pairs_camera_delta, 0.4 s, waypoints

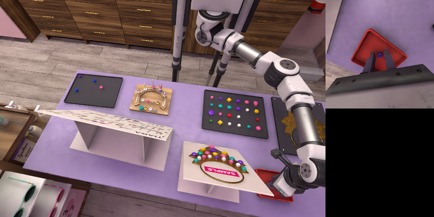R 416 279 635, 2 49 87, 77 -56 30, 26. Base. Camera 714, -1 -49 -87

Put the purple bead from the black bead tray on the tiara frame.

position x=+0 y=-14 z=-20 rotation rx=-0.1 ry=+0.0 rz=+0.0
